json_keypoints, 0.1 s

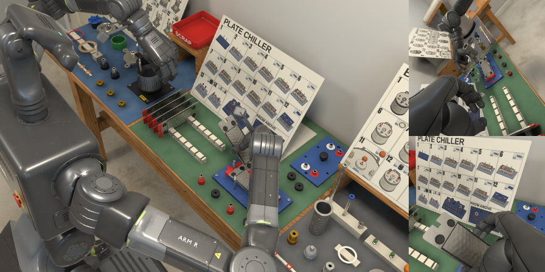R 482 -163 150, -18 56 -81, 98 18 -10, 55, tips 16 11 124, 24 81 125, 7 81 125, -10 43 56, -22 42 51. L 398 92 269, 18 3 -98, -16 99 1, 14, tips 15 -32 124, 24 -61 125, 6 -61 125, -10 -40 66, -22 -39 60. Base. Camera -105 -747 1103, 41 53 -75, 79 -61 0
{"right": {"points": [503.9, -230.0, 246.5, 445.2, -169.5, 153.3, 518.3, -156.4, 145.7], "thumb": [16.2, 11.1, 124.4], "index": [23.7, 80.9, 125.1], "middle": [6.6, 80.5, 125.5], "ring": [-10.1, 43.0, 56.0], "little": [-21.8, 41.6, 51.0]}, "left": {"points": [376.5, 88.4, 386.7, 395.5, 109.2, 268.8, 400.8, 75.8, 268.6], "thumb": [14.6, -32.4, 124.2], "index": [23.7, -60.9, 124.9], "middle": [6.2, -61.3, 125.0], "ring": [-9.9, -39.9, 65.7], "little": [-21.6, -39.4, 59.5]}, "base": [0.0, 0.0, 0.000]}

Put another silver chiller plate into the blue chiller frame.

{"right": {"points": [496.4, -230.0, 246.5, 451.0, -183.7, 141.3, 509.9, -175.7, 136.3], "thumb": [17.4, 22.1, 123.4], "index": [23.5, 76.3, 124.7], "middle": [6.5, 74.1, 124.4], "ring": [-10.5, 42.6, 55.7], "little": [-21.4, 41.5, 51.0]}, "left": {"points": [372.2, 96.3, 344.9, 390.3, 116.3, 226.8, 394.5, 82.8, 226.6], "thumb": [14.6, -32.2, 124.3], "index": [23.6, -61.0, 124.9], "ring": [-9.9, -39.8, 66.0], "little": [-21.4, -39.5, 59.6]}, "base": [0.0, -0.1, 0.000]}
